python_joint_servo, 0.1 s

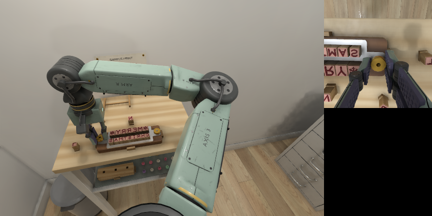R joints 41 101 -73 123 -72 98 -97, 581 143 50, 0 0 -100, -2 100 0, 24. Torso joints 579. Base. Camera 237 -16 474, 72 -14 -68, -19 -98 0
arm.servo_j([0.722, 1.762, -1.277, 2.140, -1.249, 1.709, -1.688])
arm.gripper.move(0.024)
torso.move(0.579)
base.move(0.000, 0.000, 0.000)

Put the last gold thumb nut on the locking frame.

arm.servo_j([0.722, 1.760, -1.280, 2.142, -1.251, 1.707, -1.688])
arm.gripper.move(0.021)
